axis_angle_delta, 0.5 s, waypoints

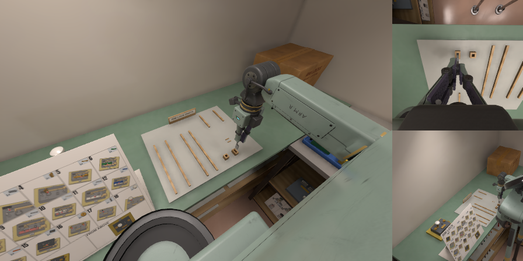R 442 -360 114, 0 0 -100, 0 100 0, 4. Base. Head -30 48. Camera 224 -40 540, 58 -34 -74, -50 -87 0

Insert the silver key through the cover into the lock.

position: 9.2 9.6 4.1; gripper: 0.0
base: 0.0 0.0 0.0
